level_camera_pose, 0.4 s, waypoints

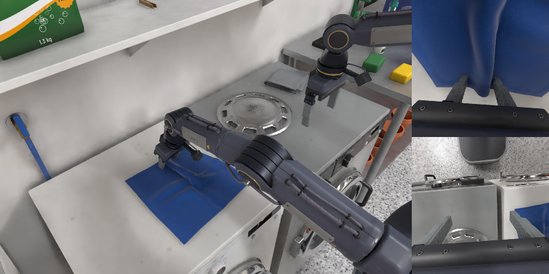R 294 522 687, 0 100 0, -75 0 -66, 110. L -149 739 732, -27 93 25, -68 0 -74, 50. Camera 757, -2 66 75, 100 3 0
R574630422500600500425500434110 L463685433473593525432500426050

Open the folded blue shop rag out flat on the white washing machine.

R573630422500600500425500434110 L463685433473593525432500426090
